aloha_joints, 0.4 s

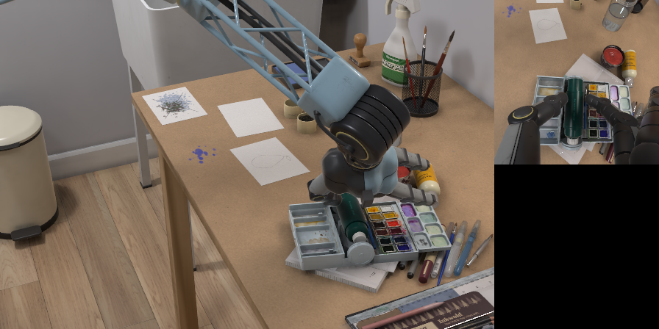R joints 4 72 -40 67 78 77 -47, 891 -190 93, 21 54 -82, 96 -27 7, 31, tips 0 -28 176, 30 125 157, 0 26 178, -30 121 160. Torso joints 530. Camera 344 -1184 879, 29 79 -54, 93 -36 -3
[0.065, 1.249, -0.691, 1.166, 1.364, 1.338, -0.821, 0.20, 0.000, -0.028, 0.176, 0.030, 0.125, 0.157, 0.000, 0.026, 0.178, -0.030, 0.121, 0.160, 0.530]

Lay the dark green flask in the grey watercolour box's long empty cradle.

[0.048, 1.255, -0.694, 1.171, 1.376, 1.329, -0.817, 0.14, 0.000, -0.024, 0.176, 0.030, 0.124, 0.157, 0.000, 0.020, 0.177, -0.030, 0.125, 0.157, 0.530]
